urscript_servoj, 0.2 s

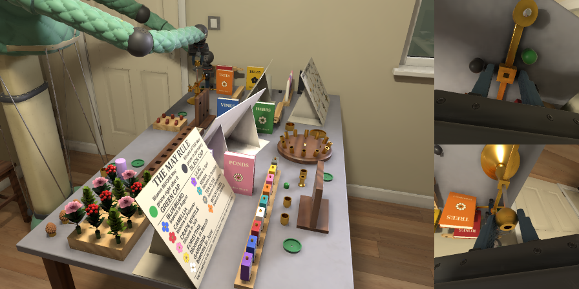R joints 65 -2 -84 71 -99 66 -41, 718 380 254, -16 44 -88, -94 -34 0, 36. L joints 44 58 -72 68 75 -61 13, 740 644 16, 0 0 -100, -4 100 0, 43. Torso joints 936. Base. Camera 1042 -1545 750, -9 88 -47, 99 11 0
servoj([1.1301, -0.0383, -1.4678, 1.2468, -1.7196, 1.1459, -0.7206]) # right
rq_move(172) # right
servoj([0.7678, 1.0096, -1.2615, 1.1930, 1.3087, -1.0570, 0.2228]) # left
rq_move(156) # left
set_torso([0.936])
set_base([0.000, 0.000, 0.0000])

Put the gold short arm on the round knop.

rq_move(193) # right
servoj([0.7679, 1.0081, -1.2609, 1.1904, 1.3108, -1.0580, 0.2204]) # left
rq_move(212) # left
set_base([0.000, 0.000, -0.0004])
